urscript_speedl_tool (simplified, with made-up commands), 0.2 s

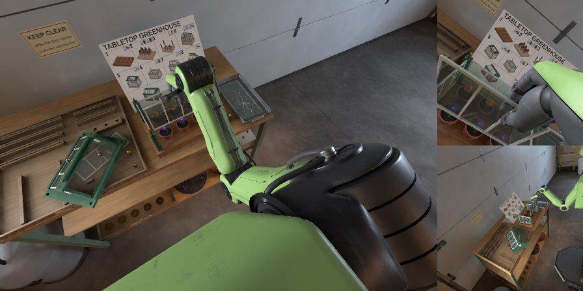R -126 496 449, -3 100 8, -52 -8 85, 0, tips 15 41 124, 24 55 125, 6 55 125, -10 38 58. Base. Camera 756, 0 87 49, 100 0 0

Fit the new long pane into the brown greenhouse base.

speedl(in_tool([0.002, -0.008, 0.051, 0.00, 0.00, 0.00]), a=5)
rq_move(255)
set_thumb([0.000, 0.000, 0.000])
set_index([0.000, 0.000, 0.000])
set_middle([0.000, 0.000, 0.000])
set_ring([0.000, 0.000, 0.000])
set_base([0.000, 0.000, 0.00])
